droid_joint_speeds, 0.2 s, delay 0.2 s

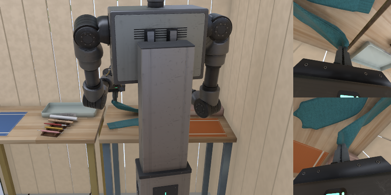R joints 1 4 -24 110 12 -96 63, 437 -149 917, 25 6 -97, 74 63 23, 2. L joints 20 1 -21 86 -14 -92 40, 558 146 915, 25 7 -96, -11 99 4, 3. Torso joints 934. Base. Camera -1002 225 1600, 90 -16 -40, -18 -98 0

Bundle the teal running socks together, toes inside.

[0.01, 0.00, 0.00, -0.01, 0.00, 0.00, 0.00, 1.00, 0.01, 0.00, 0.00, -0.02, 0.00, 0.01, 0.00, 0.95, 0.000, 0.000, 0.000, 0.00]
